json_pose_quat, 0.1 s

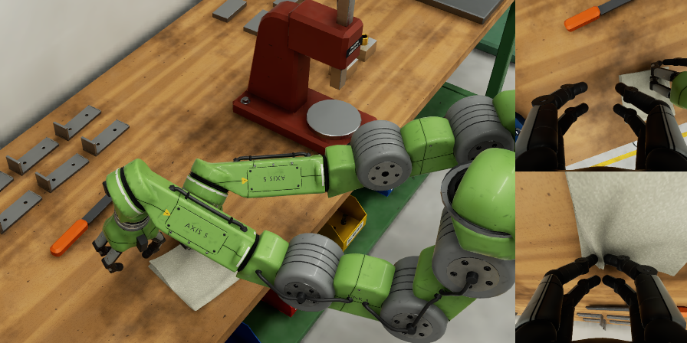R 649 147 25, 33 -17 -93, 16 98 -12, 7, tips 18 -12 146, 18 12 146, -18 9 145, -18 -9 145. L 656 322 131, 28 -12 -95, -38 -93 0, 39, tips 18 28 147, 18 -28 146, -18 -28 146, -18 28 146. Camera -56 958 1287, 39 -58 -71, -82 -57 2
{"right": {"position": [0.649, 0.147, 0.025], "rotation": [0.175, 0.071, 0.979, -0.072], "gripper": 0.007, "thumb": [0.018, -0.012, 0.146], "index": [0.018, 0.012, 0.146], "middle": [-0.018, 0.009, 0.145], "ring": [-0.018, -0.009, 0.145]}, "left": {"position": [0.656, 0.322, 0.131], "rotation": [0.031, 0.969, -0.190, 0.153], "gripper": 0.039, "thumb": [0.018, 0.028, 0.147], "index": [0.018, -0.028, 0.146], "middle": [-0.018, -0.028, 0.146], "ring": [-0.018, 0.028, 0.146]}}

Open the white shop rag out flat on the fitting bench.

{"right": {"thumb": [0.018, -0.011, 0.145], "middle": [-0.018, 0.009, 0.146], "ring": [-0.018, -0.009, 0.146]}, "left": {"gripper": 0.040}}
